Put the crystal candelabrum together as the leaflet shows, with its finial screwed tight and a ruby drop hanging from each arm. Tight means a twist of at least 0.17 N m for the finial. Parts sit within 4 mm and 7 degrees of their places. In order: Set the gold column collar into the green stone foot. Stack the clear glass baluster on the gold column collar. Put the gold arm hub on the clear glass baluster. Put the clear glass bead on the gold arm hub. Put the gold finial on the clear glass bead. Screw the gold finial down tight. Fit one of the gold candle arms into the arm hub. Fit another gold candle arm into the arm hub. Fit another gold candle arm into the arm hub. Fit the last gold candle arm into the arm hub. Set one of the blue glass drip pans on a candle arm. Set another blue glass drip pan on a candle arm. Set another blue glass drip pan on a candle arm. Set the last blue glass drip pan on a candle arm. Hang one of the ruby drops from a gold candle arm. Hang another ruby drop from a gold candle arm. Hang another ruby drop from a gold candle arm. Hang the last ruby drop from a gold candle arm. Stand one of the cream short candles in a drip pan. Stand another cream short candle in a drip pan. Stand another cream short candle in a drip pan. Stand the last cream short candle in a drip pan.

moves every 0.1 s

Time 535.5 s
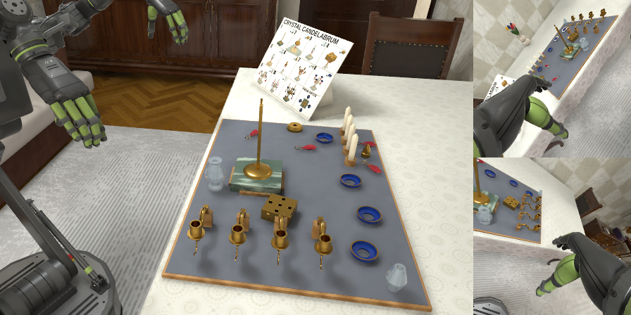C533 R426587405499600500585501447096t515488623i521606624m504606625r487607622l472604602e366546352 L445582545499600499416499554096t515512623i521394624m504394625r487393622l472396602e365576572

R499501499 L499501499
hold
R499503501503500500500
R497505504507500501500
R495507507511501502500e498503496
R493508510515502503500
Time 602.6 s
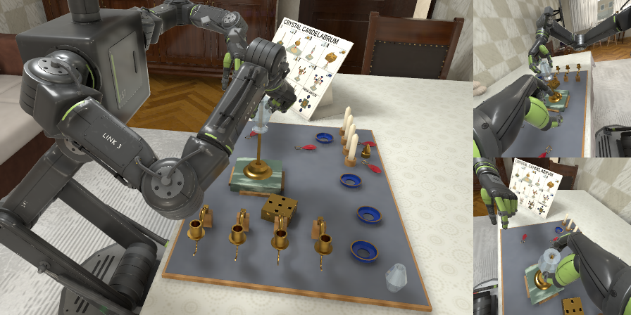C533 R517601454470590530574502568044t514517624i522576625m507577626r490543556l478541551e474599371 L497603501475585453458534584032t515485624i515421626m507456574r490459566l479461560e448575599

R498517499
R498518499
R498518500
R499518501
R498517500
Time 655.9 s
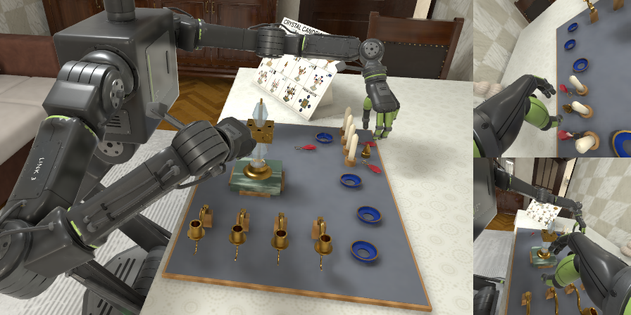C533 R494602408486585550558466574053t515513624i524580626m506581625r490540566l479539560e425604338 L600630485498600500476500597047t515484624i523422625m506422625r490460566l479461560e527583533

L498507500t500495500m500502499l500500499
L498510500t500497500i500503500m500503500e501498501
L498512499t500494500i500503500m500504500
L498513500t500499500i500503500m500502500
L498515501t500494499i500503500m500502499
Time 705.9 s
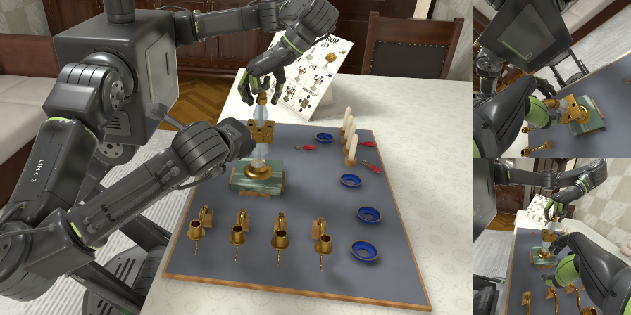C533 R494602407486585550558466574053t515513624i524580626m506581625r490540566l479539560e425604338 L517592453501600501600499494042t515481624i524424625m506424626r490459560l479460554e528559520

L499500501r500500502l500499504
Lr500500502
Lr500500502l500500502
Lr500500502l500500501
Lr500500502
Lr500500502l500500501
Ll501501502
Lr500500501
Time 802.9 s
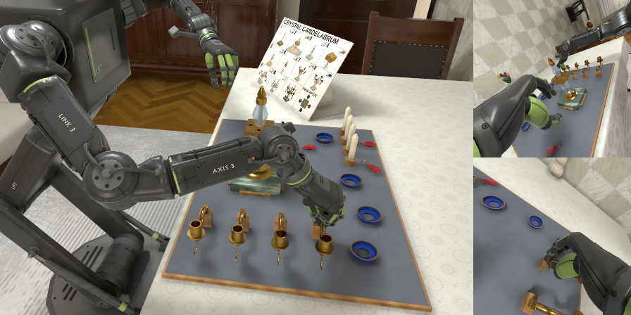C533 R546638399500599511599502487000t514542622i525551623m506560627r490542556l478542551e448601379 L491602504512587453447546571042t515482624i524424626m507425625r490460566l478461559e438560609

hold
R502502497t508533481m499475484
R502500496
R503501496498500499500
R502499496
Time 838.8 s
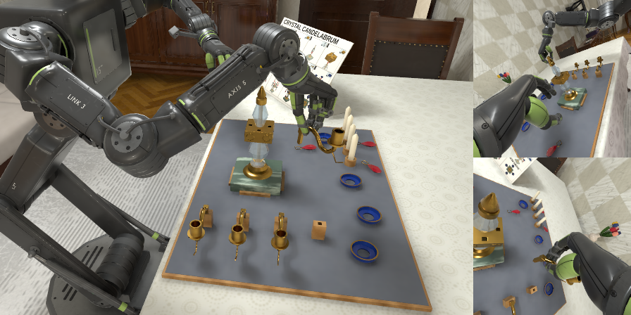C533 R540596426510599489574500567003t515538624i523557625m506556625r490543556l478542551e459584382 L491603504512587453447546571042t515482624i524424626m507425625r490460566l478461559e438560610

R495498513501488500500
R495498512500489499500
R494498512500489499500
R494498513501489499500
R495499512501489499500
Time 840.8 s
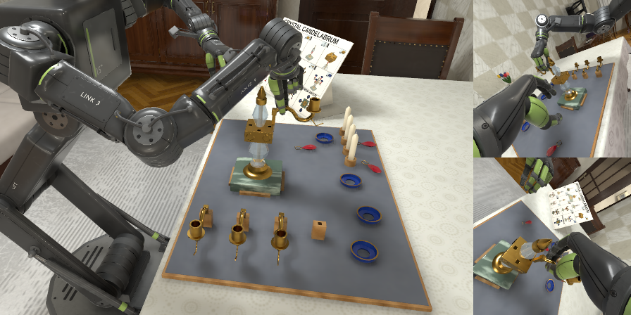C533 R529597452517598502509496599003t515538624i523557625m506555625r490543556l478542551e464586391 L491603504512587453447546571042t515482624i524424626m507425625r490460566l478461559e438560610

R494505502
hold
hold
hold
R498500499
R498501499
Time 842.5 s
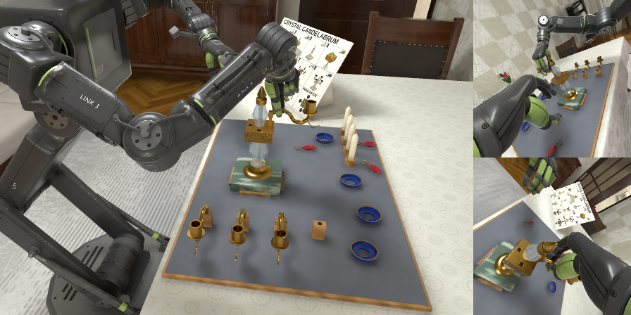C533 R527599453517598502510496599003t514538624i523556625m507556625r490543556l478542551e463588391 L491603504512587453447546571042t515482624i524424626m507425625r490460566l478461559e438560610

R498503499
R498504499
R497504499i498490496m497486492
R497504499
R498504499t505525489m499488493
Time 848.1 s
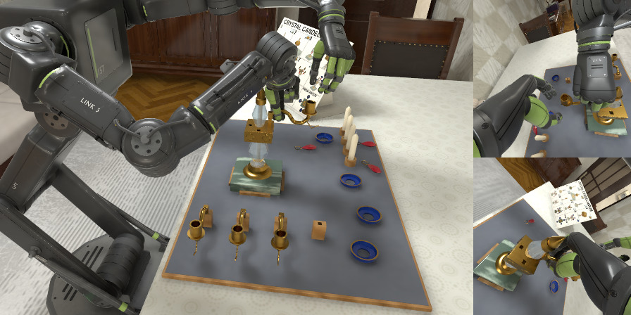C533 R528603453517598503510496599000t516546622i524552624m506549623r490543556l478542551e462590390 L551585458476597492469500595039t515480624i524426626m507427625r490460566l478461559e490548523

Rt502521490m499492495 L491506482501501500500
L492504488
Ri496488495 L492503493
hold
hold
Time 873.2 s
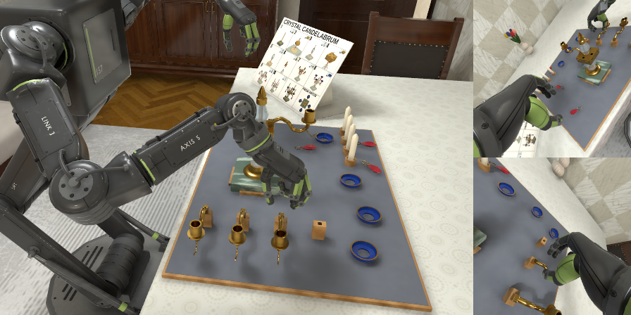C533 R526626399498599490599501489032t515523624i523570625m507570625r490540566l479539559e438600369 L503581515499600498417500556047t515484624i524423626m506422625r490460566l479461560e449533599

R499505497500502500500 L496501503501499500500
hold
hold
hold
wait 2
L499501499
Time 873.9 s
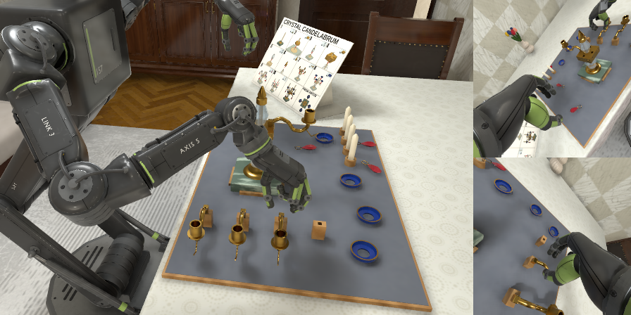C533 R526627398498599490599501487032t515523624i523570625m507570625r490540566l479539559e438600369 L502581516499600499416500555047t515484624i524423626m506422625r490460566l479461560e449534599

hold
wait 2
R499502500t500501500
R499504500i500501500
R500506500t500506499i500499500m500498500
R500508500t500502500
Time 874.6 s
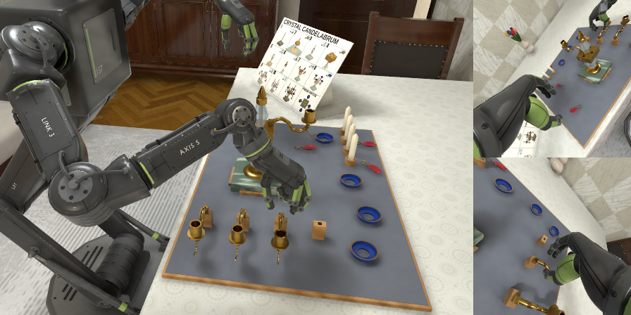C533 R526629398498599490599501487030t515525624i523570625m507570625r490540566l479539559e438601370 L502581516499600499416500555047t515484624i524423626m506422625r490460566l479461560e449534599

R499510500t501506499i500498500m500497499
R499511500t500500501i500498500m500499500
R499512500t500505499m500498500
R499512500t500499501m500499501
R498510500i500499500
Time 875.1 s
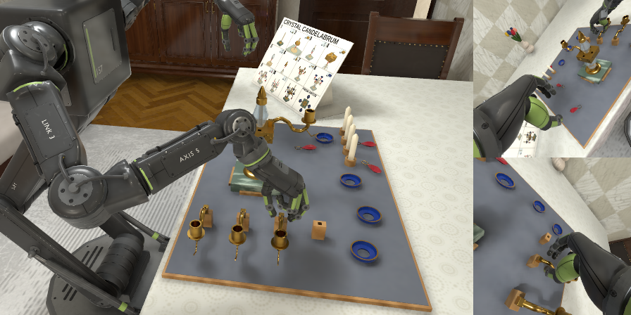C533 R526634398498599490599501487023t515530624i523567625m507567625r490540566l479539559e436603370 L502581516499600499416500555047t515484624i524423626m506422625r490460566l479461560e449534599

R498508499t500497500
R499506499
R499504499
R499502500
hold
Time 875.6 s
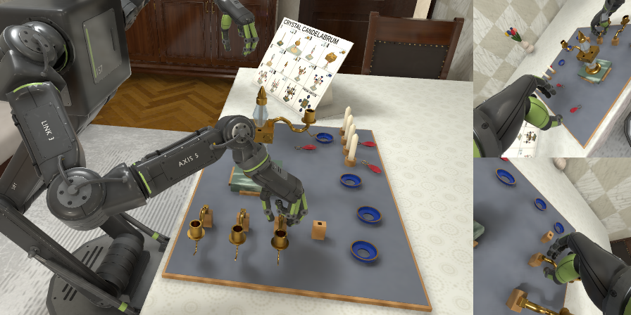C533 R526637398498599490599501487025t515527624i523567625m507567626r490540566l479539559e436604370 L502581516499600499416500555047t515484624i524423626m506422625r490460566l479461560e449534599

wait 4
R500500499
hold
hold
R499501500
Rt500504501i500497501m500494500
hold
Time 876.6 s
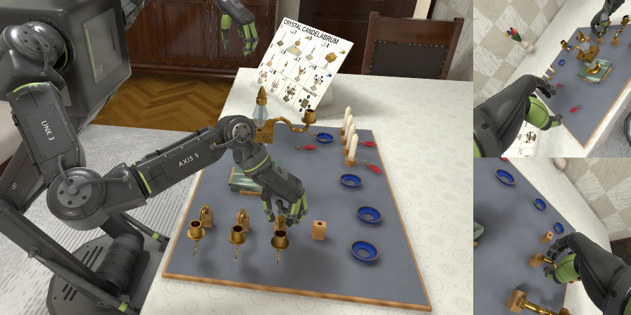C533 R526637398498599490599501487021t515528625i523565626m507563626r490540566l479539559e436604370 L502581516499600499416500555047t515484624i524423626m506422625r490460566l479461560e449534599

Rt500505500i500495500m500494500
Rt500506500i500493500m500494500
Rt500506500i500494500m500494500
Rt500505500i500494500m500494500
Rt500506499i500493499m500500499
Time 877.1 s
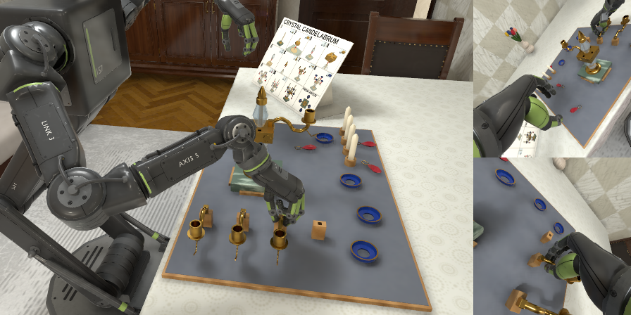C533 R526637398498599490599501487007t515535625i524557626m507557627r490540566l479539559e436604370 L502581516499600499416500555047t515484624i524423626m506422625r490460566l479461560e449534599

Rt500506498i500496499m499495498
Rt502518493i498491496m499490495r500501498l500501498
Rt503528487i497486493m499484492r500500497l501500497
Rt504530486i497484493m499484491r500500497l501501497
Rr500500497l501501498
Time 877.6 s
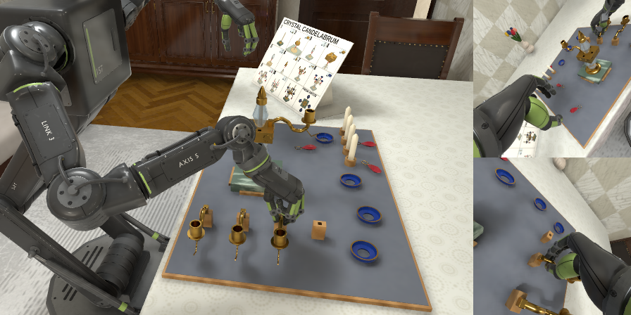C533 R526637398498599490599501487003t516538624i525556625m510555625r490540563l479540556e436604370 L502581516499600499416500555047t515484624i524423626m506422625r490460566l479461560e449534599

Rr500500497l500500498
Rr500500497l500500498
Rr500500497l500500498
hold
Rr500501498l500501498
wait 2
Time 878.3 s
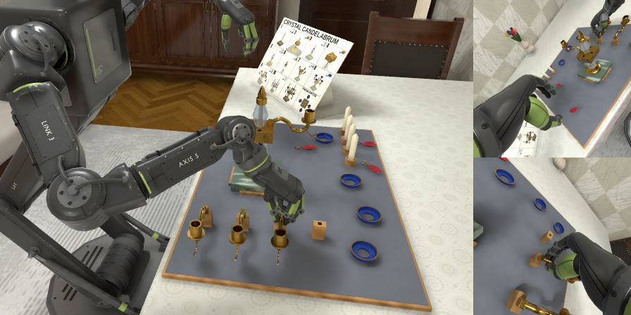C533 R526637398498599490599501487003t516538624i525556625m510555625r490542557l479542551e436604370 L502581516499600499416500555047t515484624i524423626m506422625r490460566l479461560e449534599

Rt504529486m495484491r499501499l500501499
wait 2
R499499500t505529486r500501499
R499497500
R499496500
R500495500
R500494500
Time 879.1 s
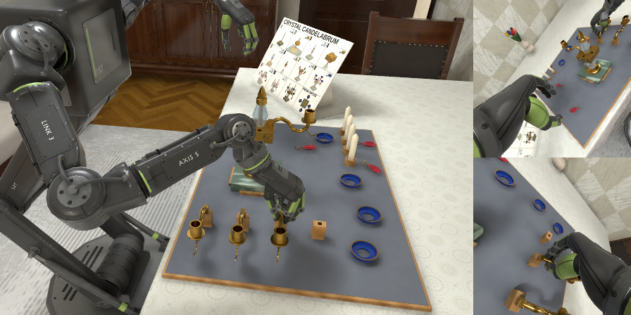C533 R526635398498599490599501487003t516538624i525556625m510555625r490542556l478542551e436603370 L502581516499600499416500555047t515484624i524423626m506422625r490460566l479461560e449534599

R499493501
R499493501
R499493500
R499492500
R499492500
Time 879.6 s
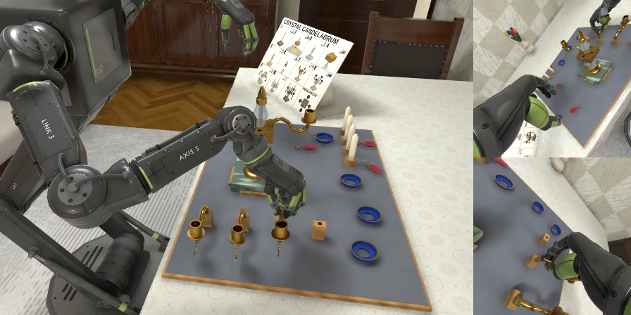C533 R526631398498599490599501487003t516538624i525556625m510555625r490542556l478542551e437602370 L502581516499600499416500555047t515484624i524423626m506422625r490460566l479461560e449534599

R499493500
R499494500e504492498
R499495500
R500495500
hold
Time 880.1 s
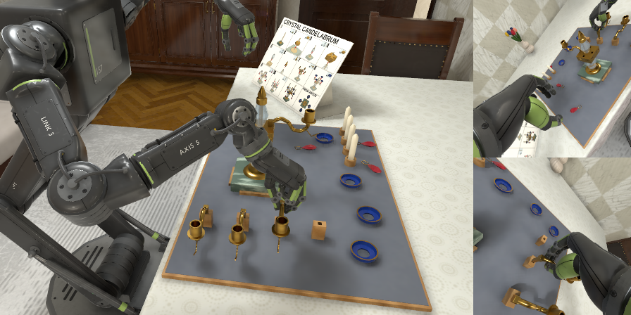C533 R526628398498599490599501487003t516538624i525556625m510555626r490542556l478542551e438600369 L502581516499600499416500555047t515484624i524423626m506422625r490460566l479461560e449533599

Rt506529486
hold
hold
R499498501
R498495501
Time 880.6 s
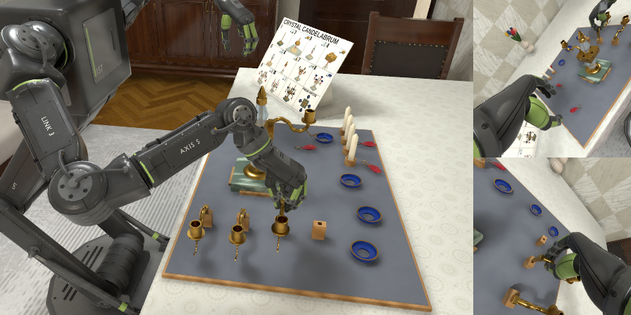C533 R526627398498599490599501487003t517538624i525556625m510555625r490542556l478542551e438600369 L502581516499600499416500555047t515484624i524423626m506422625r490460566l479461560e449534599

R498490502
R498486503
R499482504
R499480504
R497480506499500500500
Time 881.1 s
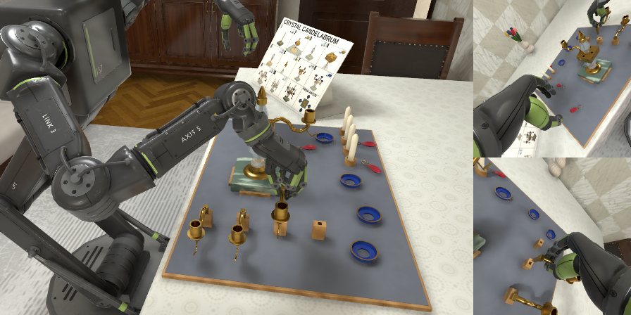C533 R526619400498599490599501487003t517538624i525556625m510555625r490542556l478542551e440597369 L502581516499600499416500555047t515484624i524423626m506422625r490460566l479461560e449534599

R495481508
R495483510
R495484512
R494486516499500500500
R494487518498500500500
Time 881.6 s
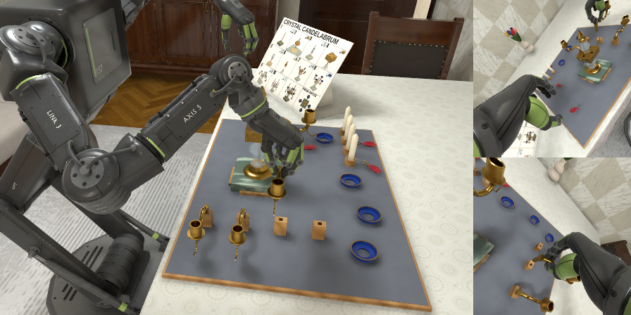C533 R523610406498599489599501487003t517538624i525556625m510555625r490542556l478542551e445595371 L502581516499600499416500555047t515484624i524423626m506422625r490460566l479461560e449534599

R493489518
R493489518499500499500
R493489517498500499500
R493488517
R492488517499500500500
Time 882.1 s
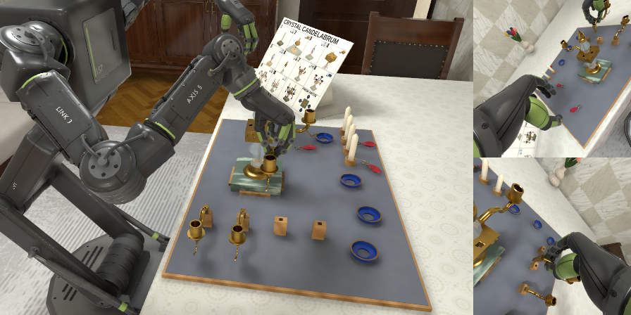C533 R520604416499599486599499487003t517538624i525556625m510555625r490542556l478542551e450593376 L502581516499600499416500555047t515484624i524423626m506422625r490460566l479461560e449534599

R492489518499500500500
R493490518498500500500e515489510
R494491519e515484508
R494493519e513482506
R494495519499500500500e512481506
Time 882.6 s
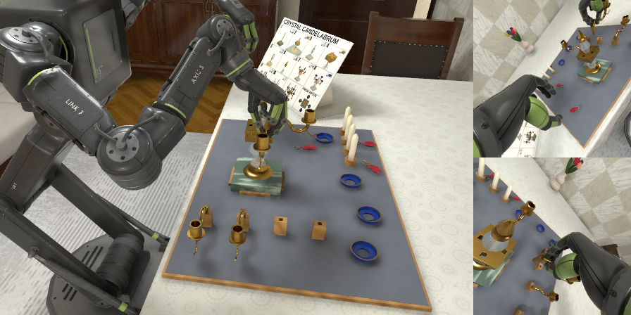C533 R517598426499599484599499487003t517538624i525556625m510555625r490542556l478542551e456588380 L502581516499600499416500555047t515484624i524423626m506422625r490460566l479461560e449534599

R495498519e511482506 L499501499
R495500520t506529485m495483490e511483507
R496501521e511484508
R497501521e512483509
R499501519t506529486i495484493m497484491e511482509
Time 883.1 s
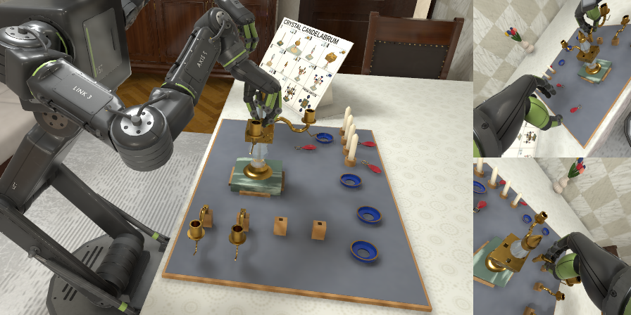C533 R515598437499599483599499487003t518538624i526557626m508555625r490542556l478542551e462580384 L502581516499600499416500555047t515484624i524423626m506422625r490460566l479461560e449534599

R500502516e509483508
R500501511m499486492e506485505
R499502506t502529486i496482492m501492495
R498501504t498528486e503493502
Rt495521490i496484493m498493497
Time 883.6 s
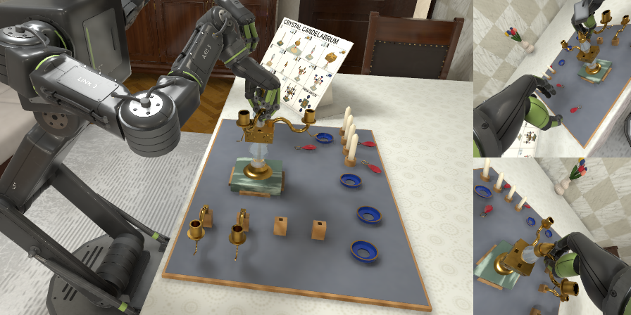C533 R516598442499599483599499486000t523546621i525555625m506548622r490542556l478542551e464576386 L502581516499600499416499555047t515484624i524423626m506422625r490460566l479461560e449534599

Rt496521490m500495498
Rm500496499
Ri497481492
Ri498480491
R499501498t499520490
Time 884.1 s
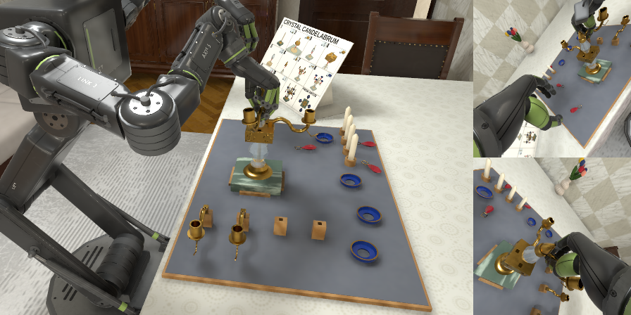C533 R516598443499599483599499487000t520548621i524556626m505546622r490542556l478542551e465575386 L502581516499600499416500555047t515484624i524423626m506422625r490460566l479461560e449534599

Ri496480491
Rt500519490i501482493m500494496
Ri502482493
hold
Rt502517491m500497498
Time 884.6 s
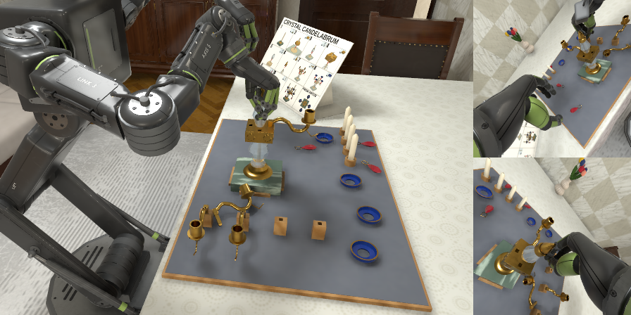C533 R515598443499599483599499487000t517552620i525554625m505542619r490542556l478542551e464575386 L502581516499600499416500555047t515484624i524423626m506422625r490460566l479461560e449534599

Rt502516491
hold
hold
hold
R498501496e499493496
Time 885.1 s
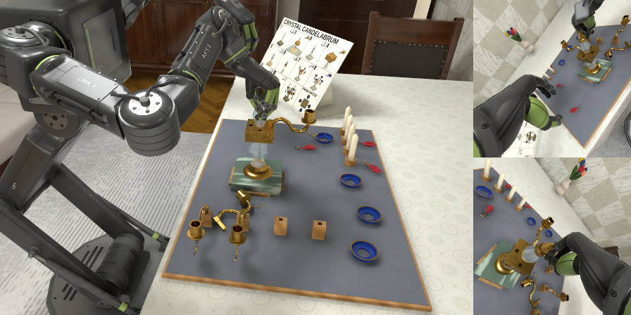C533 R516598442499599483599499487000t516553620i525554625m505541619r490542556l478542551e464575386 L502581516499600499416500555047t515484624i524423626m506422625r490460566l479461560e449534599

R497502493500499499500t501507496i497490496m500502501r500499502l500499501
R494502487499497499500t499489503i499501499m501514505r500498507l501499503e492487484
R491504482499496499500t499483505i499505500m501517506r500498505l501498507e488484478
R489504478498496499500t498471505i499517501m501522505r500499506l500499504
R489506478497494499500t498485503i500505500m501511503r500500504
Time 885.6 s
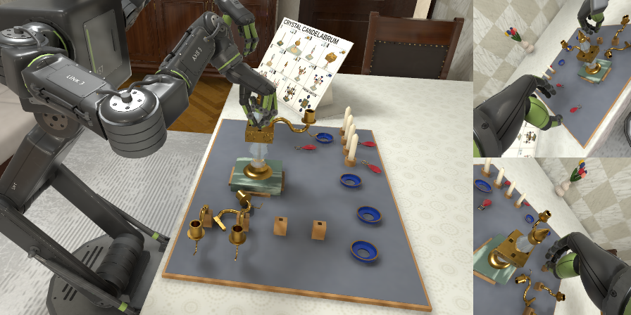C533 R512600435501598481600497492010t516536624i524562626m506559625r490540563l479540557e459571377 L502581516499600499416499555047t515484624i524423626m506422625r490460566l479461560e449534599

R489508481497492498500t499484501i499512500m501515501r500500502l500500502
R488513485496491498500t500490499i499509499m500513500r500500502
R488516490495489498500t500491500r500500501
R487518494495487498500l500500501
R487520496494487497500
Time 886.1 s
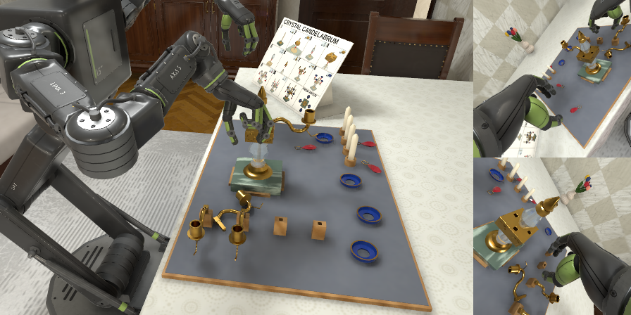C533 R507606428509596474599494511042t515519625i523575625m506575625r490540566l479540559e450574367 L502581516499600499416500555047t515484624i524423626m506422625r490460566l479461560e449534599

R488520497494487497500l500499501
R488521498494487497500e486501489
R488522498494487497500
R490522500495487497500
R491524502495488498500
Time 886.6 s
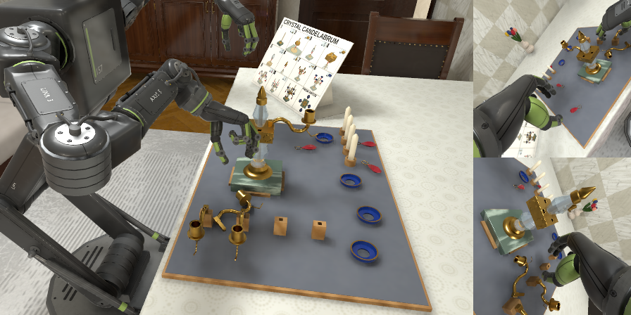C533 R502617427522592467593491536042t515518625i523575625m506576625r490540566l478539560e442578362 L502581516499600499416500555047t515484624i524423626m506422625r490460566l479461560e449534599

R494524504496490498500
R496526506496491498500
R498527507496492498500
R500526509497493498500
R501524508498494498500
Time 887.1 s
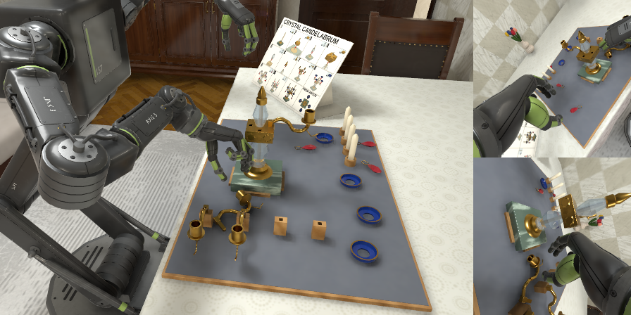C533 R501630431531588464585491552042t515518625i523575625m506576625r490540566l478539560e440585363 L502581516499600499416500555047t515484624i524423626m506422625r490460566l479461560e449534599

R500521507498494499500
R499514505498496499500
R499509503499498499500e503498501
hold
R499501500500499500500
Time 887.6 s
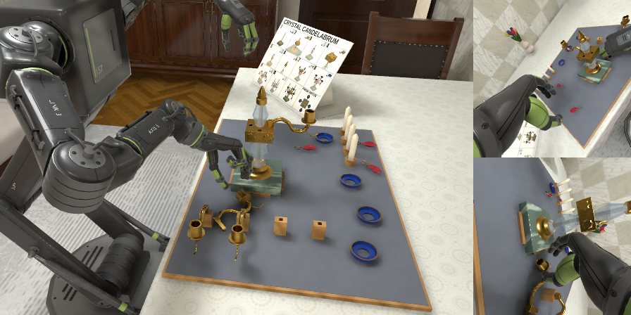C533 R501637433534587464582491557042t515518625i523575625m506576625r490540566l478539560e440587364 L502581516499600499416500555047t515484624i524423626m506422625r490460566l479461560e449534599

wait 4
R500501500
hold
hold
hold
R499502500
